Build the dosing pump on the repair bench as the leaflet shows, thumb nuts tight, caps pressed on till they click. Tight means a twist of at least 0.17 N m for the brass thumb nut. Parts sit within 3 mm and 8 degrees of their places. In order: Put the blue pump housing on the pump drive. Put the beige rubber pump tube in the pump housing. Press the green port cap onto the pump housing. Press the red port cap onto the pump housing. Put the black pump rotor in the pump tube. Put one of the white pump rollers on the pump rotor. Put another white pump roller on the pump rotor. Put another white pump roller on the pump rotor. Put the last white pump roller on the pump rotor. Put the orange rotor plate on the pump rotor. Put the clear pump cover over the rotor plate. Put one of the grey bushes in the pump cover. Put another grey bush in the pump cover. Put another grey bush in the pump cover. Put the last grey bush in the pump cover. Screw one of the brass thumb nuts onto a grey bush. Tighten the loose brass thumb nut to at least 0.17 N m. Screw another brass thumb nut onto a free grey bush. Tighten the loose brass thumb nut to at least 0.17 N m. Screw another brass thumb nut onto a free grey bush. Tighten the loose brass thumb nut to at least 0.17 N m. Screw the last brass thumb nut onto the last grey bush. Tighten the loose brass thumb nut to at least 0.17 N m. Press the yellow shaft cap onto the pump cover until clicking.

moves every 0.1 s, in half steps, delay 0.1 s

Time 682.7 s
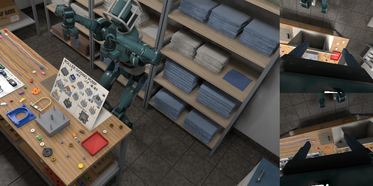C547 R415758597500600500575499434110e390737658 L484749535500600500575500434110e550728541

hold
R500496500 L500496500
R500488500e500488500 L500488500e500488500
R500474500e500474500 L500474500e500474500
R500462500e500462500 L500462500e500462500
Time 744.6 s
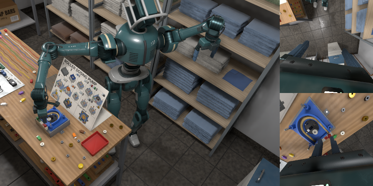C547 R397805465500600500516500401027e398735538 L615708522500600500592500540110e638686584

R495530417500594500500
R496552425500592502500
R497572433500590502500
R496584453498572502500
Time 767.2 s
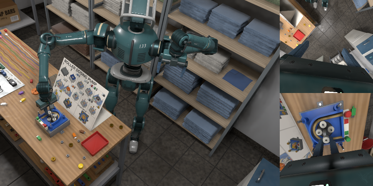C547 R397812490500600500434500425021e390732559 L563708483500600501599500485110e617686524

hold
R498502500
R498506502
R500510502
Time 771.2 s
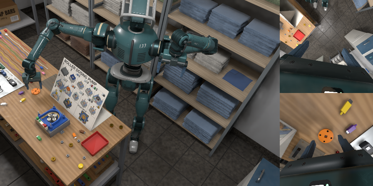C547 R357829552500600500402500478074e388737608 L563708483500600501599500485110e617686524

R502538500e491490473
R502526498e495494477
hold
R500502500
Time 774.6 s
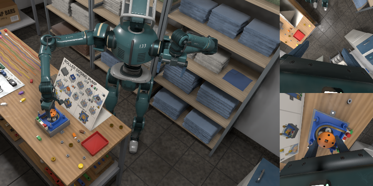C547 R402808486500600499485499401056e391733557 L563708483500600501599500485110e617686524

R498508502
R500510502
R500512502
R500512500
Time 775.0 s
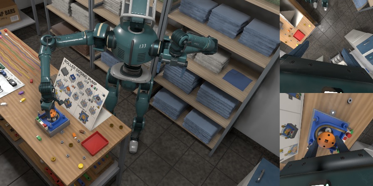C547 R402810486500600499485499401056e391734557 L563708483500600501599500485110e617686524

R500512500
R500514500
R500512500
R500512500
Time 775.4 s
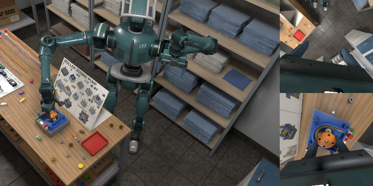C547 R402813486500600499485499401056e391735556 L563708483500600501599500485110e617686524

R500512500
R500512500
R500512500
R500512500
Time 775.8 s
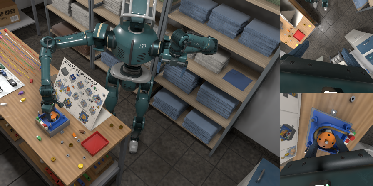C547 R402815486500600499485499401056e392736555 L563708483500600501599500485110e617686524

R500510500
R500510500
R500510500
hold
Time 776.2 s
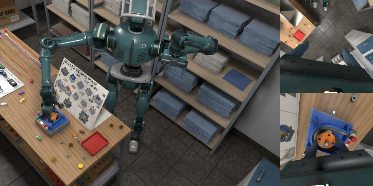C547 R402817486500600499485499401056e392737555 L563708483500600501599500485110e617686524

hold
hold
R500502500502500500514
R500502500502500500508
hold
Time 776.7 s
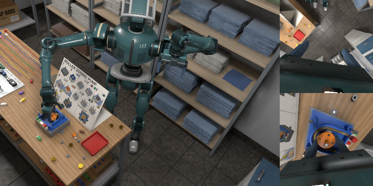C547 R402818486500600500485500401063e392737555 L563708483500600501599500485110e617686524

hold
R497480504500506500500
R493448509500516500500
R479430523500536502500
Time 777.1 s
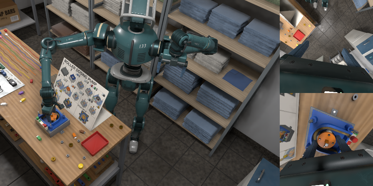C547 R401815486500600500482500402064e391735556 L563708483500600501599500485110e617686524

R462438545499560504500
R449456564501578504460
R450472570503584504460
R459484569506586503461
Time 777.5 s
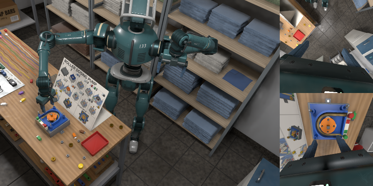C547 R393804496498600501441499419054e387733570 L563708483500600501599500485110e617686524

R465490568506586503500
R469496569506588503500
R473500567504588503500
R477504568506588503500
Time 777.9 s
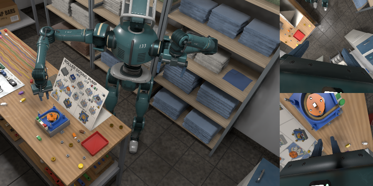C547 R386802511498600506405500469020e385733582 L563708483500600501599500485110e617686524

R479504566506588501500
R483506564506588499500
R487508565504588499500
R491510567504588499500
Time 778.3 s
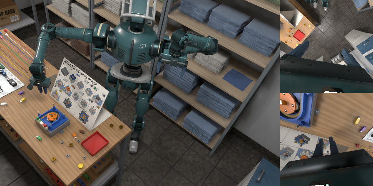C547 R382803524503599510405500532020e385735594 L563708483500600501599500485110e617686524

R493512568504588497500
R497514566504588497500e512510566 Le500500498
R501516567504588497500
R503518567503586494500
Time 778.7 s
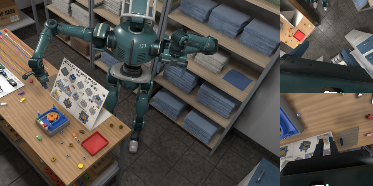C547 R382805538511599508443500582020e388736608 L563708483500600501599500485110e617686523

R505522571503586494500
R509524570501588496500e535512583
R515526571501588496500e543516586
R519534573499586494500
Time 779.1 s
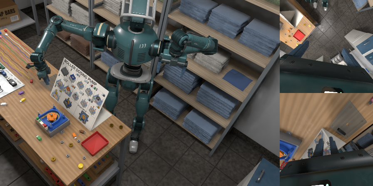C547 R383810553517598499503500600020e395739625 L563708483500600501599500485110e617686523

R523542574499582494500
R524550566499574496500e552508567
R520556549498560498500e542510550
R512548528498540498500e526510530
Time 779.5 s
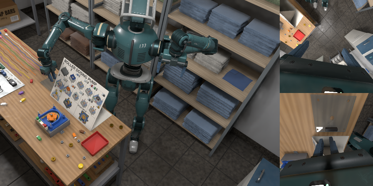C547 R388819567517598488556500583020e405740639 L563708483500600501599500485110e617687523

R504524513500518500500
hold
R500500500500500500500
hold
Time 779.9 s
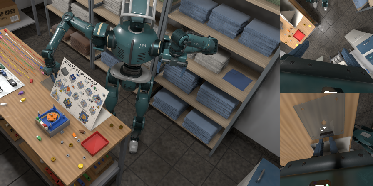C547 R389824569516598486566500575020e406741640 L563708483500600501599500485110e617686523

hold
R500500500500500500540
R500500498500500500540
R500500500500500500540
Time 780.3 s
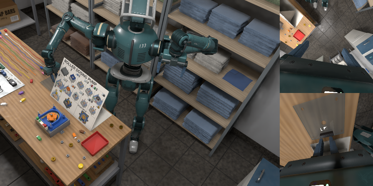C547 R389824569516598485566500575028e406741640 L563708483500600501599500485110e617686523

R500500500500500500538
hold
hold
hold
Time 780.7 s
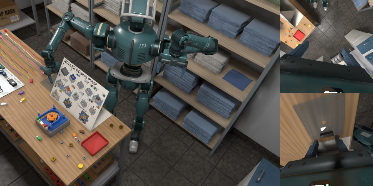C547 R389824569516598485567500575064e406741640 L563708483500600501599500485110e617686523

hold
R500510500
R504530503
R506544503
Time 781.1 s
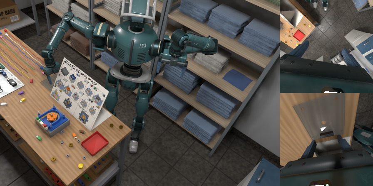C547 R389826569516598485567500575070e406741640 L563708483500600501599500485110e617686523

R504544503e493512491
R500532502
hold
hold
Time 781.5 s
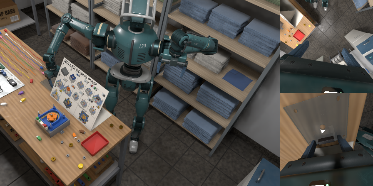C547 R390834570517598485567500575070e404743638 L563708483500600501599500485110e617686523

hold
R500500500500500500470
hold
hold
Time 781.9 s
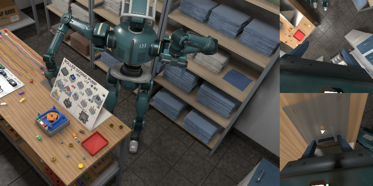C547 R390834570516598485566500575061e404743638 L563708483500600501599500485110e617686523

hold
hold
hold
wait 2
R498476502
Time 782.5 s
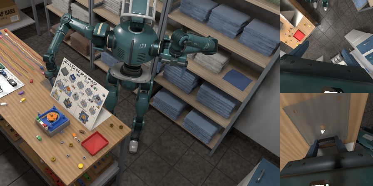C547 R390834570516598485566500575051e404743638 L563708483500600501599500485110e617686523

R493450505
R486434512e521484525
R482434518e523488525
R486458512
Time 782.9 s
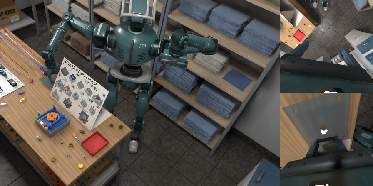C547 R388823572516598485566500575051e408740642 L563708483500600501599500485110e617686523

hold
R500500500
R500500500
R498494498500498500500
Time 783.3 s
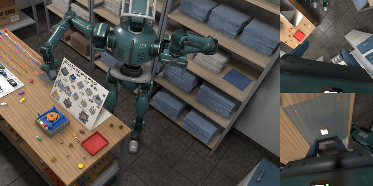C547 R387820573516598485566500575051e409739643 L563708483500600501599500485110e617686523

R493474489500482500500
R489454476500466500500
R483450461502450500500e464494463
R480460451502438500500e454500448
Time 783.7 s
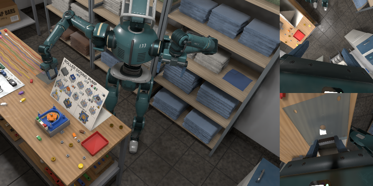C547 R385814570519598488553500585051e404738639 L563708483500600501599500485110e617686523

R481470445500434500500
R483478447500434500500
R484480450500434500500
R486482450500434500500
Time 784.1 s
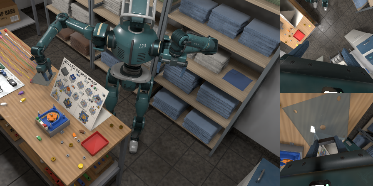C547 R381808559522598498508500600051e395737625 L563708483500600501599500485110e617686523

R488486452500434502500e470500438
R492488453500432502500
R492488455500432500500
R494490455500434500500
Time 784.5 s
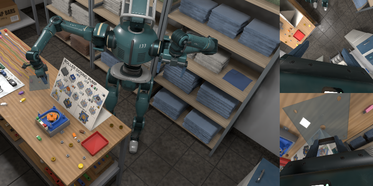C547 R379805549520598509460500592051e389736612 L563708483500600501599500485110e617686523

R494492455500434500500
R496492455500434500500
R498492455500432500500
R500492458500432500500
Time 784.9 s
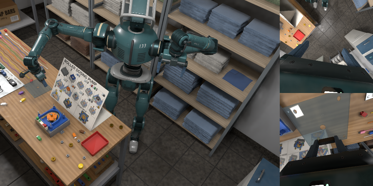C547 R377803540514597517422500563051e386735600 L563708483500600501599500485110e617686523

R498492457498434502500
R500492458498434500500
R501494458500432500500
R502494456500432500500
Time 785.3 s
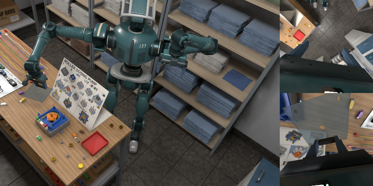C547 R377802531504598521402500519051e385734590 L563708483500600501599500485110e617686523

R504494456500434500500
R503496458500434500500e501490464 Le500498500
R505496458500432500500
R506494456498432500500
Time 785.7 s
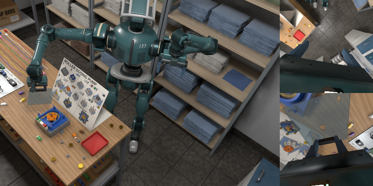C547 R378801522493597521405500470051e385733582 L563708483500600501599500485110e617686523

R507496459500434500500
R507496459500434500500
R510498457500432500500
R512498455498432500500
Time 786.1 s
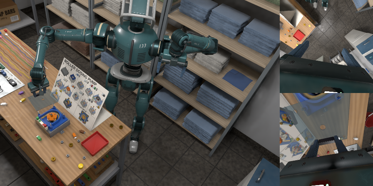C547 R379800513484597516430500429051e386733577 L563708483500600501599500485110e617686523

R512496455498434500500
R512496455500434500500
R514498455500432500500
R516500456500432500500e505492478 Le500500500
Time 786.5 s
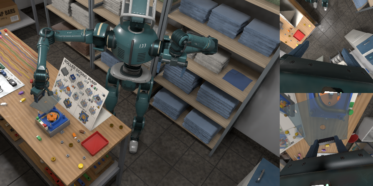C547 R382800503479597506472500404051e386733572 L563708483500600501599500485110e617686523

R518500452500434500500
R521498450500434500500
R523500451500434498500
R525502449500434498500
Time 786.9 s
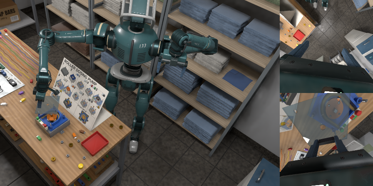C547 R385800493478597495520500402051e387732567 L563708483500600501599500485110e617686523

R529504447500434500500
R531506446500434500500
R535510448500442500500
R532514456500454500500
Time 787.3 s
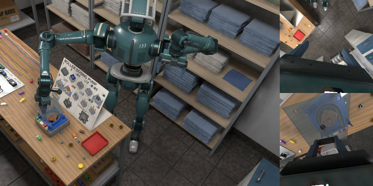C547 R391801482483598486563500422051e390733561 L563708483500600501599500485110e617686523

R519512474500472500500
R507504491
hold
hold
